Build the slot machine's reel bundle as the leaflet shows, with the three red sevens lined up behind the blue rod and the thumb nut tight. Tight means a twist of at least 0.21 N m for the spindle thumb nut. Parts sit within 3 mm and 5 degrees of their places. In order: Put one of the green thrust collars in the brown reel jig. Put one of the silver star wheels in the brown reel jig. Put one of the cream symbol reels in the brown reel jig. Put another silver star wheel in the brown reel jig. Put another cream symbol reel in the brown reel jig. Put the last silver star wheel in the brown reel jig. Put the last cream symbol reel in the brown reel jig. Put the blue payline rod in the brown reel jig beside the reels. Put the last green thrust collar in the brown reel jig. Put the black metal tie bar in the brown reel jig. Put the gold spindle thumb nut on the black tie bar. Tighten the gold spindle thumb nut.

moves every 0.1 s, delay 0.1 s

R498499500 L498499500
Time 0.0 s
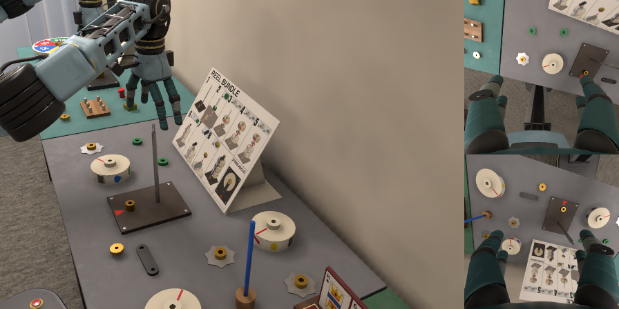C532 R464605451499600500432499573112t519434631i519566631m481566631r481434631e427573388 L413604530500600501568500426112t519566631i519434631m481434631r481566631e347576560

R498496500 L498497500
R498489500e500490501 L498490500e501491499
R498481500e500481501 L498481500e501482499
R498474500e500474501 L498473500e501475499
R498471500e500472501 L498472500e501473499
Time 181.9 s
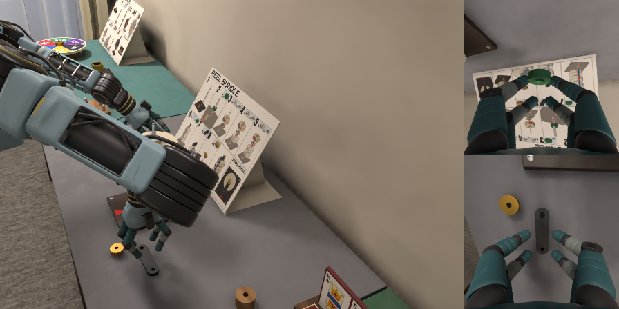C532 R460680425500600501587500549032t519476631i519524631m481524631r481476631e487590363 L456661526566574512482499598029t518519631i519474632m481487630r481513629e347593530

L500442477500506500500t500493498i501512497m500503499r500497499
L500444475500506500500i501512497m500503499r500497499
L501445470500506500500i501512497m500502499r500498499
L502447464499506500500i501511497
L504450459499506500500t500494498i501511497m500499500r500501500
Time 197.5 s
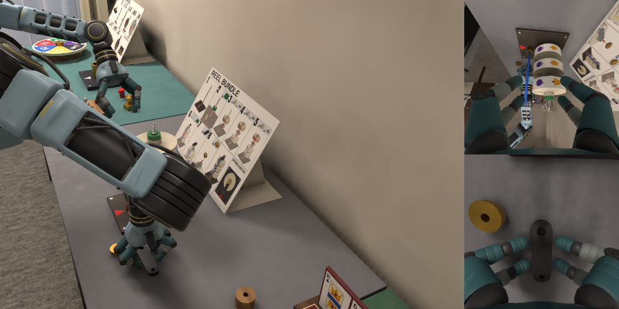C532 R460695427500600501587499549029t519478609i519523609m481523609r481477609e484598369 L434633506536574443584500554056t518536631i519464631m481465631r481535631e338579534

Rt500505500i500495500m500495500r500505500
Rt500501500i500497500m500495500r500505500
Rt500501499i500498499m500498499r500501499
Rt500502498i500496497m500496497r500504497
Rt500504497i500494496m500494496r500506496
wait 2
R499497499
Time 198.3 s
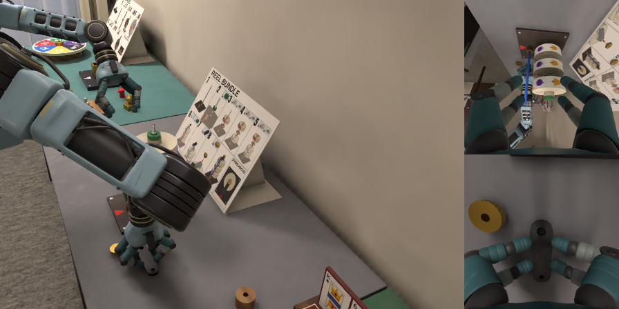C532 R460695427500600501587500549023t519481608i519520609m481520609r481480609e484598369 L434633506536574443584500554056t518536631i519464631m481465631r481535631e338579534

R499495499t500503499
R499492499
R499491499i500497499m500497499r500503499
R500488500t500503499r500504498
R500488500i500497499m500497499r500505497
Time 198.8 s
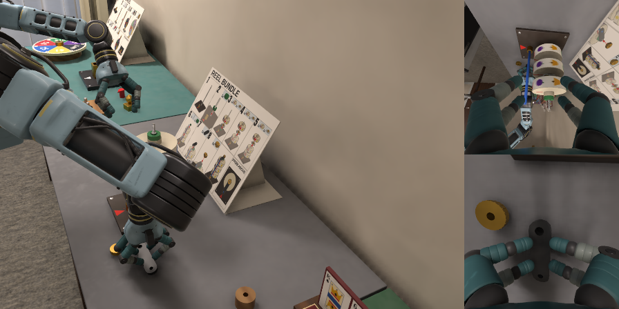C532 R459693427500600501587499549019t519482608i519517607m481517608r481482608e485596367 L434633506536574443584500554056t518536631i519464631m481465631r481535631e338579534

hold
R499496499t500503498
hold
hold
hold
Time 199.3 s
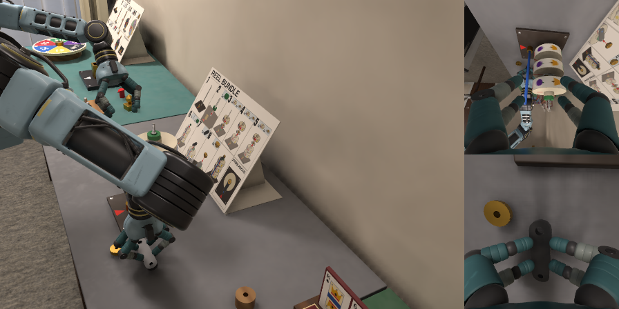C532 R460690427500600501587499549019t519482608i519517608m481517608r481482608e485596367 L434633506536574443584500554056t518536631i519464631m481465631r481535631e338579534

R500497499500499501500e503496503
R500493499499498502500 Le501497501
R500486500497497503500
R500481500496495504500
R501477500495494506500
R500475500495493507500
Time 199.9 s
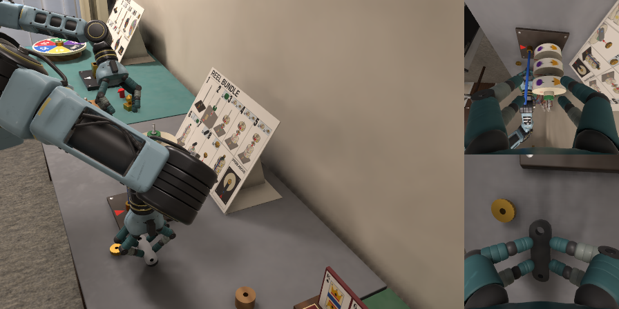C532 R460684427495600497584506554019t519482608i519517608m481517608r481482608e487592367 L434633506536574443584500554056t518536631i519464631m481465631r481535631e338578534

R500475501495493507500
R500475501494493507500
R499475501494493507500
R499475501494493507500
R499479500495494506500
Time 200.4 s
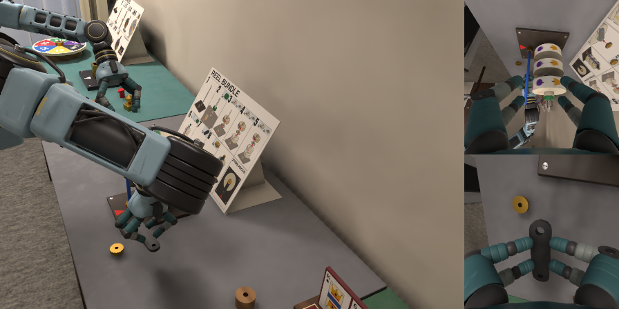C532 R460674427486598489577517561019t519482608i519517608m481517608r481482608e489588368 L434633506536574443584500554056t518536631i519464631m481465631r481535631e338578534

R499483500496495504500
hold
R499495500499498501500
hold
R500499499
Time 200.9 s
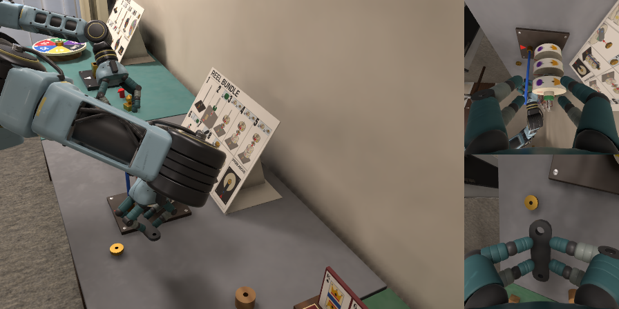C532 R459669428482597484573524564019t519482608i519517608m481517608r481482608e490586369 L434633506536574443584500554056t518536631i519464631m481465631r481535631e338578534

hold
hold
hold
R499494501500498500500t500504497i500497500m500498500r500505496
R500486504500495500500
R500476507500490500500
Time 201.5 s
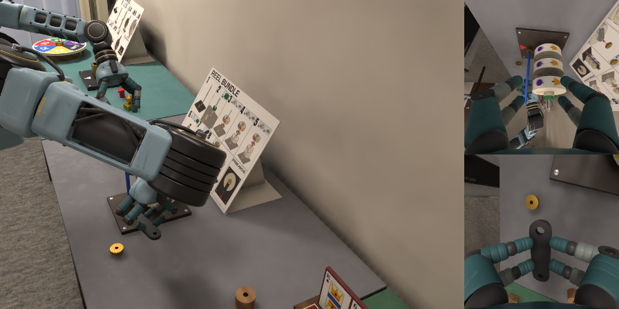C532 R460667428482597484571524566019t519483608i519518608m481518609r481483608e490586369 L434633506536574443584500554056t518536631i519464631m481465631r481535631e338578534

R501467510499486500500
R501461511499483500500t500503498i500496498m500496498
R502459512499481500500e506484516
R502458512499481501500
R502459512499481501500
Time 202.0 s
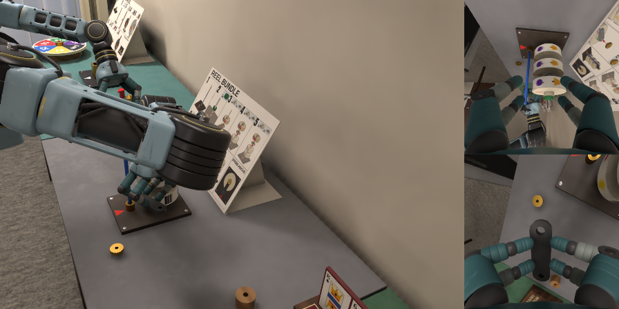C532 R461651433487597480553524581019t519483607i519518609m481518609r481483608e492580374 L434633506536574443584500554056t518536631i519464631m481465631r481535631e338578534

R501460513499481500500
R500462515499481500500
R498466516499481500500
R497469518499481500500
R495474520499481500500
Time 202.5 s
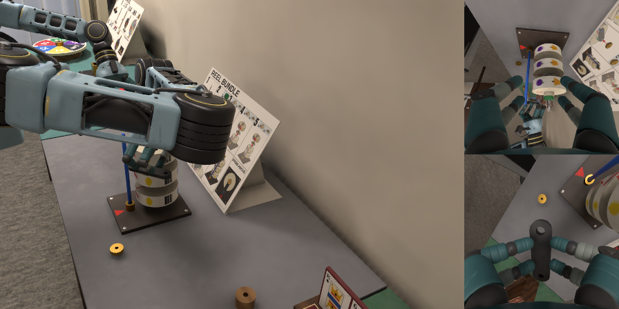C532 R461636440493597476527525593019t519483607i519518609m481518609r481483608e494575383 L434633506536574443584500554056t518536631i519464631m481465631r481535631e338578534

R493478521500481500500
R491482523500481500500
R490485524500481500500
R489487526500481500500e493492534
R488488528500481500500
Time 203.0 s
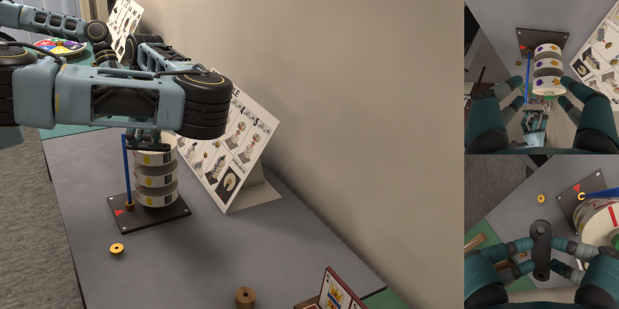C532 R458627452500597474497526596019t519483607i519518609m481518609r481483608e492572396 L434633506536574443584500554056t518536631i519464631m481465631r481535631e338578534

R488489528500481500500r500504498e490486534
R489490526501481500500e489483531
R489492523501481500500
R489495521501481500500
R488498522501483500500
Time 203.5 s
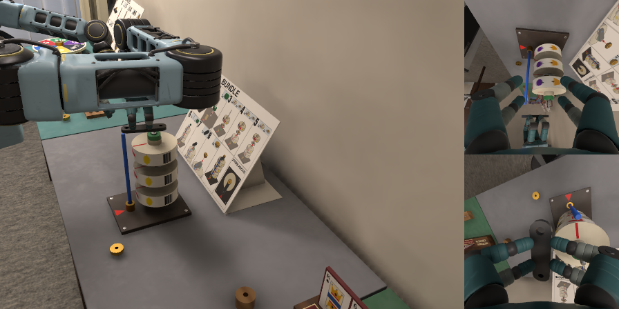C532 R453624463508596475470526592019t519483607i519518609m481518609r481483608e488567410 L433633506536574443584500554056t518536631i519464631m481465631r481535631e338577534

R488501524501486500500
R488505523501489500500
R489508519500490500500
R491508513501493500500
R494506508501495500500
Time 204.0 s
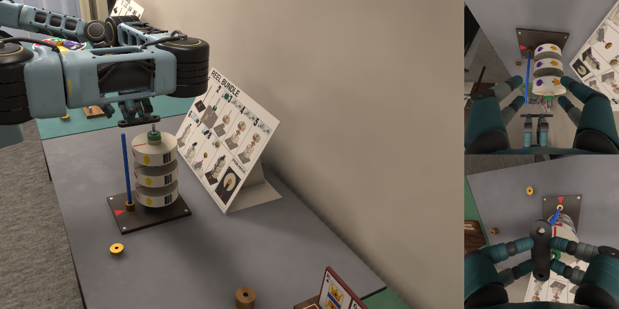C532 R449626472511596476456526586019t519483607i519518609m481518609r481483608e483568419 L433633506536574443584500554056t518536631i519464631m481465631r481535631e338577534

hold
hold
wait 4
R500500498
R500500497
hold
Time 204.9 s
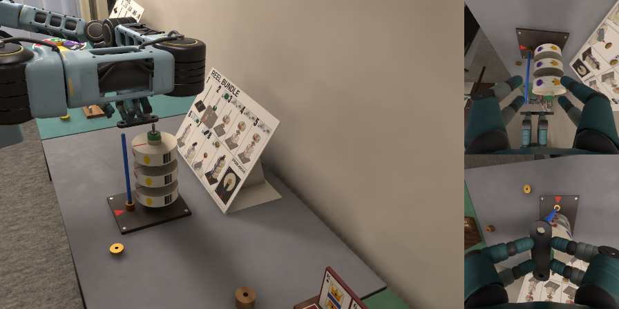C532 R449627473512597477454526585019t519483607i519518609m481518609r481483608e482568420 L433633506536574443584500554056t518536631i519464631m481465631r481535631e338577534

hold
hold
R500501498501501500500
R500502497502501501500
R500504497
R500504497502500501500i500495497m500496498
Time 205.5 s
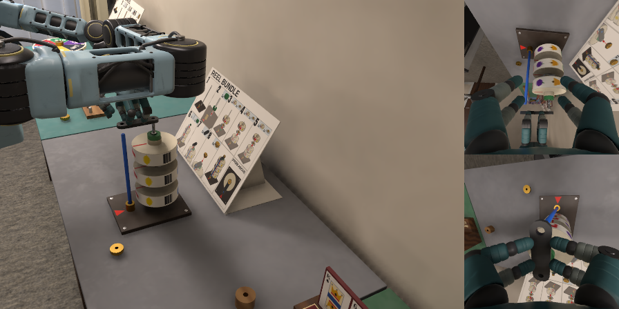C532 R449628473511597478455524586019t519483607i519518609m481518609r481483608e483569419 L433633506536574443584500554056t518536631i519464631m481465631r481535631e338577534

R500504498
R500504498
R500504499
R500504498
R500504498e499499502
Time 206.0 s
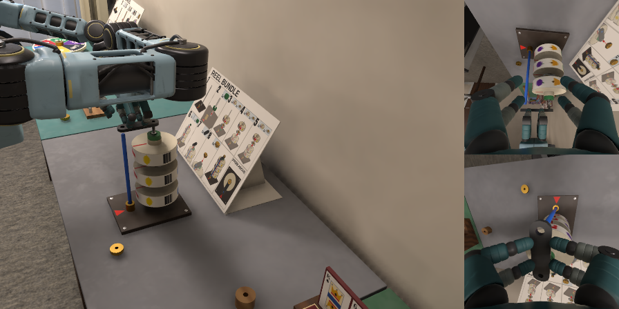C532 R449630473511597479455523586019t519482608i519517608m481517608r481482608e483570419 L433633506536574443584500554056t518536631i519464631m481465631r481535631e338577534

R500505498
R500504499t500500501i500499499m500496498
R500504499
hold
Ri500500501
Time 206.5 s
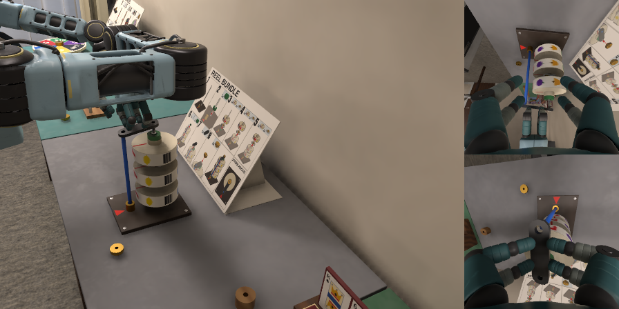C532 R449632473511597479455523586013t519484607i519514605m481516607r481482609e483570419 L433633506536574443584500554056t518536631i519464631m481465631r481535631e338578534

Rt500500499
hold
hold
hold
hold
hold
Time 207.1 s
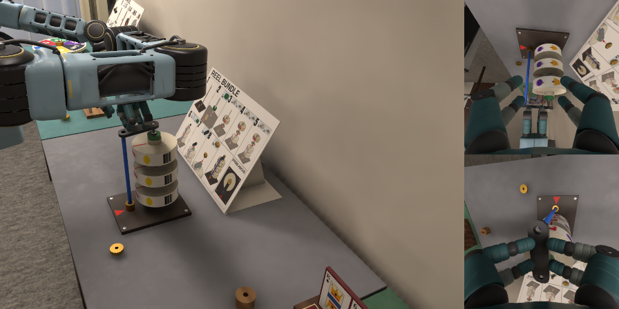C532 R449632473510597479455523586013t519484607i519514605m481517608r481482609e483570419 L433633506536574443584500554056t518536631i519464631m481465631r481535631e338578534

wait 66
R500500498497502501500
R499500498495503501500
hold
R500501498
R501503498
R501504498
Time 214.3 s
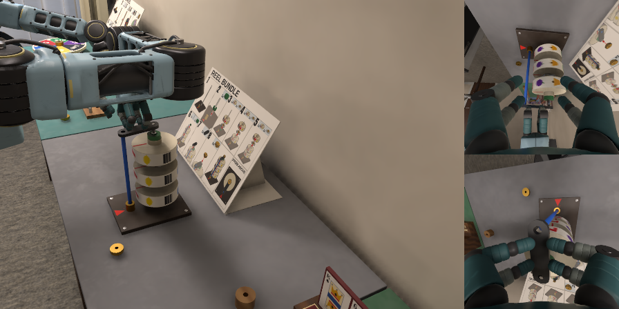C532 R449632473509596475457527586013t519484607i519514606m481517608r481482609e482570420 L433633506536574443584500554056t518536631i519464631m481465631r481535631e338578534

R500504498500500500500
R500504498
R500505498
R500505498t500502500i500498500m500496499r500506497
Rt500501501i500500501m500499500r500501500
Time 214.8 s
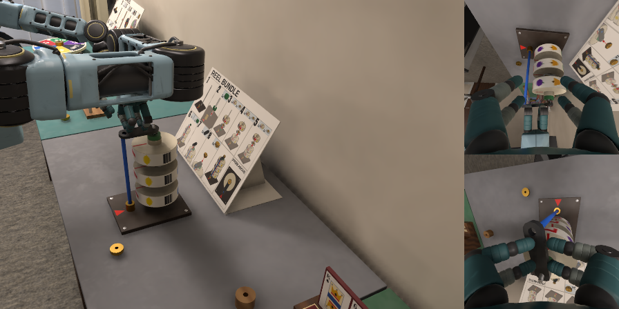C532 R449633473509596474456527586014t519484607i519514606m481515607r481486606e481571420 L433633506536574443584500554056t518536631i519464631m481465631r481535631e338578534

R501505498m500498500
Rt500501501i500500501r500500501
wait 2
R501503498t500500502i500501501m500499501r500499501
R501501498t500495504i500506503m500505503r500494503
R501500498t500489506i500513505m500511505r500487505
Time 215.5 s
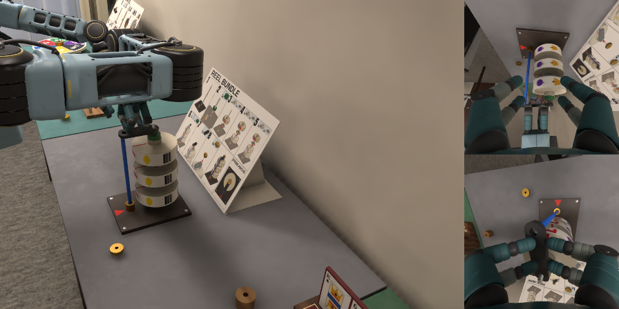C532 R448633473508596474456527586012t519485606i519513607m481515607r481486607e481571421 L433633506536574443584500554056t518536631i519464631m481465631r481535631e338578534

R500499498t500487506i500514505m500513505r500486505
Rt500487505
R499500497t500490503i500506501
Rt500493502
R500499498m500501500
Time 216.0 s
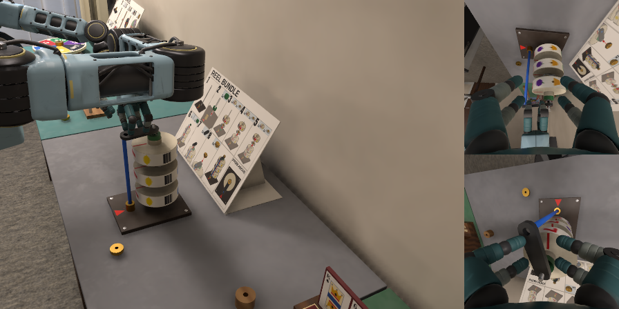C532 R449633472509596474457527586041t519471613i519528612m481528613r481472612e482571420 L433633506536574443584500554056t518536631i519464631m481465631r481535631e338578534

hold
Rt500497500
hold
hold
R500497498t500498499
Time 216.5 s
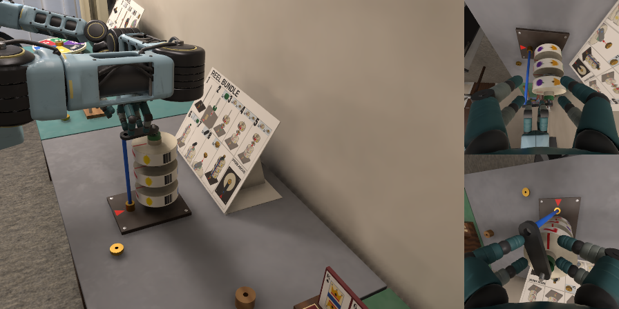C532 R449633472509596474457527586042t519470614i519528612m481528613r481472612e482571420 L433633506536574443584500554056t518536631i519464631m481465631r481535631e338578534

R500494499
R500490499t500500499
R500488499t500500499
R500488498503498502500
R501489498505496503500t500501500
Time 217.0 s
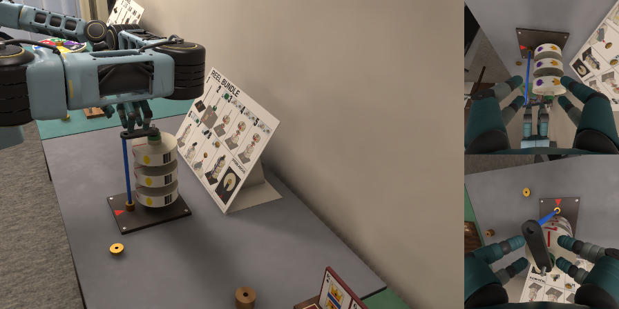C532 R449630473509596475456526586040t519472612i519528612m481528613r481472612e482569420 L433633506536574443584500554056t518536631i519464631m481465631r481535631e338578534

R503490497508494504500
R503490497509494505500
R503491497509494505500
R503491497509494505500t500499500
R503491497509493505500
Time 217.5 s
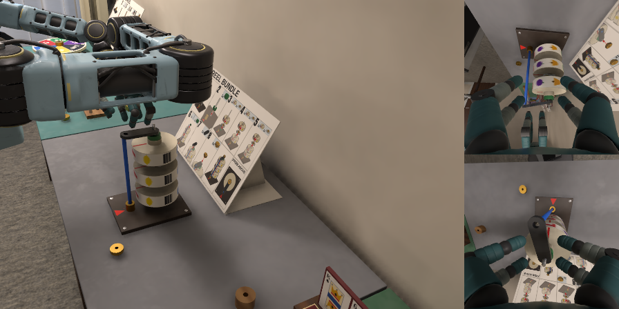C532 R450625472504599489447512584040t519472613i519528612m481528613r481472612e487568413 L433633506536574443584500554056t518536631i519464631m481465631r481535631e338578534

R502491497509493505500
R502492497508494504500
R502494498506496503500
hold
hold
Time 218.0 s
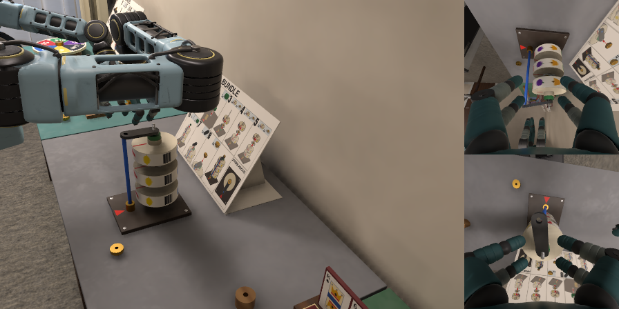C532 R451622472499600499441500580040t519472613i519528612m481528613r481472612e490568406 L433633506536574443584500554056t518536631i519464631m481465631r481535631e338578534

hold
hold
Rt500495506i500505506m500505506r500495506
R500499498t500484515i500517515m500517515r500483515
Rt500471518i500530518m500530518r500470518
Rt500471513i500529514m500529514r500471514
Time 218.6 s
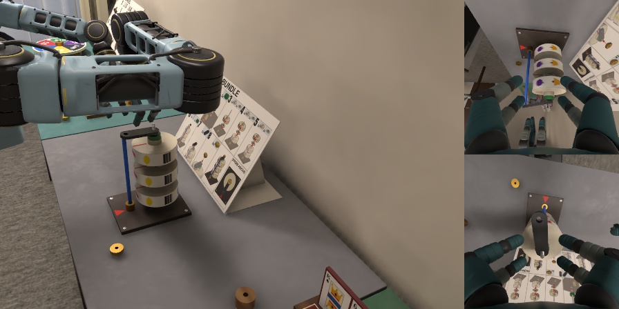C532 R451622472499600500440500580059t519462623i519537621m481537622r481463621e490568406 L433633506536574443584500554056t518536631i519464631m481465631r481535631e338578534

Rt500478505
Rt500489500i500513501m500513501r500487501
hold
hold
R500500498500499502500t500505500i500494500m500494500r500506500
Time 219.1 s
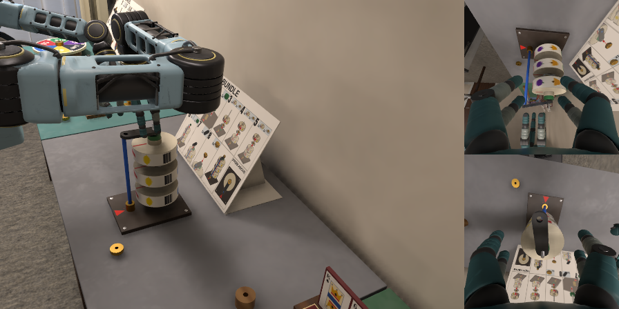C532 R451622472499600500440500580112t519434631i519565631m481565631r481435631e490568406 L433633506536574443584500554056t518536631i519464631m481465631r481535631e338578534

R500501498499498503500t500512500i500487500m500488500r500512500
R502502498498498506500t500512500r500512500
R503502499497497507500t500511500i500489500m500490500r500511500
R504503499497497508500t500511500i500489500m500489500r500511500
R503503499497497508500t500512500i500488500m500489500r500511500e501503497
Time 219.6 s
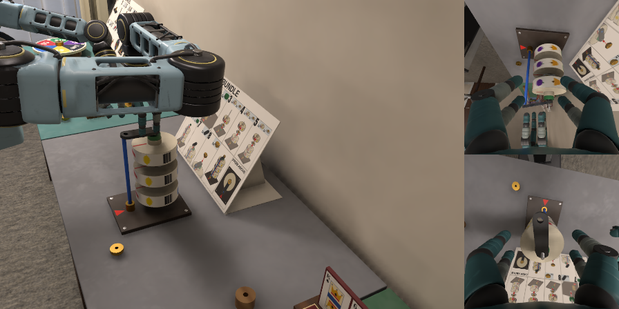C532 R451623472491600497438497578084t519450631i519550631m481551632r481449631e490570405 L433633506536574443584500554056t518536631i519464631m481465631r481535631e338578534

R502506498497498507500t500511500i500488500m500489500r500511500
R500508498498498505500t500511500i500489500m500490500r500511500
R499511498499499503500t500511500i500488500m500489500r500511500
R498512498t500505500i500495500m500489500r500510500
R498512498t500505500i500495500m500496500r500505500
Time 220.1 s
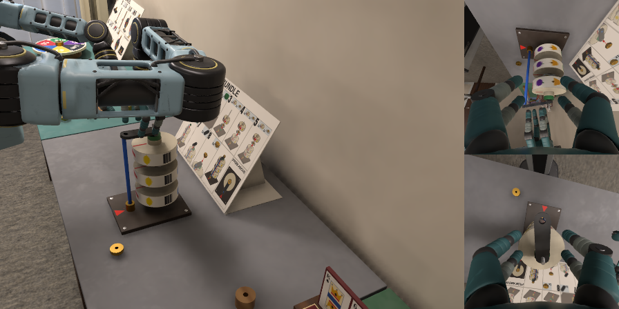C532 R452626472484598494436494577054t519465631i519535631m481538632r481463631e490572404 L433633506536574443584500554056t518536631i519464631m481465631r481535631e338578534

R498511498i500497500m500495500r500504500
R498508498t500506499i500491499m500493499r500507499
R499506498t500501500i500499500m500499500r500501500
Ri500499500m500499500
Ri500502500m500501500r500498500
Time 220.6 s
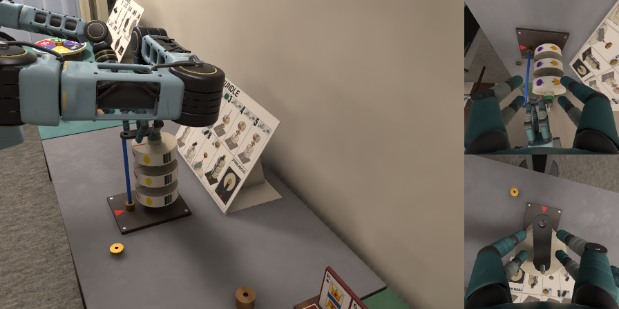C532 R451630471484598494436494577043t519470631i519530631m481530631r481470631e490574404 L433633506536574443584500554056t518536631i519464631m481465631r481535631e338578534

hold
hold
R499501499t500512500i500488500m500488500r500512500
R498502500
R498502500t500513500i500488500m500487500r500512500
R499501499t500503499i500496499m500495499r500505499
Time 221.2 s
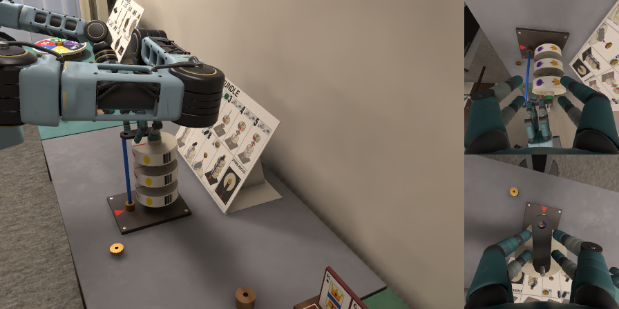C532 R451631472484598494436494577025t519480632i519521631m481521632r481479631e490574405 L433633506536574443584500554056t518536631i519464631m481465631r481535631e338578534

Rt500506498i500490497m500490497r500510497
Rt500511495i500483493m500483493r500517493
Rt500513495i500480492m500480492r500519492
Ri500481493r500518493
hold
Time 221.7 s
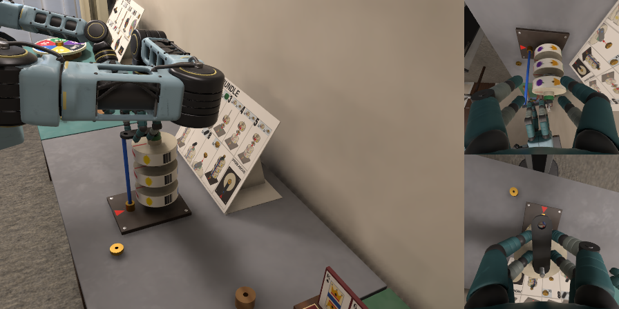C532 R451631472484598494436494577022t519481630i519520631m481519631r481481630e490574404 L433633506536574443584500554056t518536631i519464631m481465631r481535631e338578534

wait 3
R499500498
R498500499500502499500
R498500500500504499500
R497500500500505499500
R497499500500506500500
R497499500500506500500
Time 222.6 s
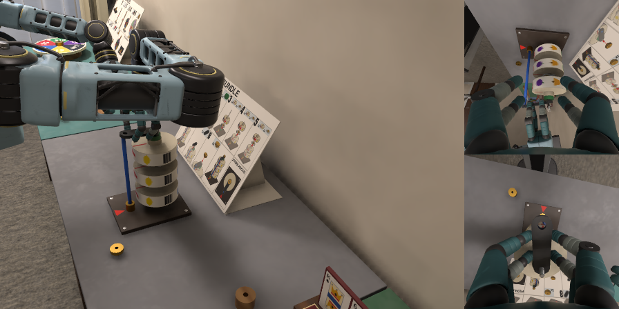C532 R450631472484599494440495580022t519481630i519520631m481519631r481481630e489574405 L434633506536574443584500554056t518536631i519464631m481465631r481535631e338578534

R498499500500506500500
R498497499500504498500
R498495499500503497500
R498494499501502495500
R497495499501503494500
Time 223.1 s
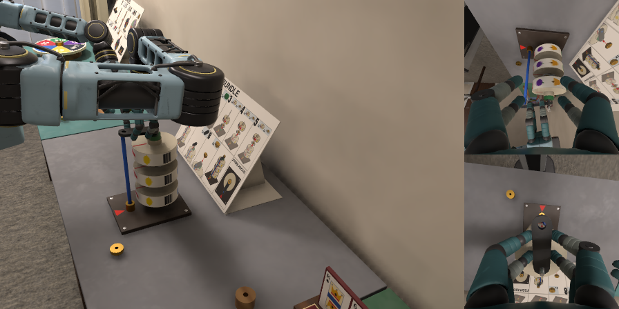C532 R450630473488599495446497584022t519481630i519520631m481519631r481481630e489573406 L433633506536574443584500554056t518536631i519464631m481465631r481535631e338578534

R497496500501504495500
R497498500501505496500
R498499500501505498500
R498499500501505499500
hold
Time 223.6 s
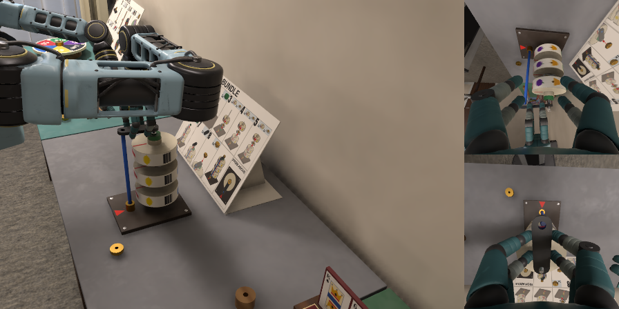C532 R449629473492600497451499587022t519481630i519520631m481519631r481481630e489573407 L433633506536574443584500554056t518536631i519464631m481465631r481535631e338578534

hold
hold
R499499499500501500500
R499499499500502500500
R499500499501502499500
R499501499502501497500
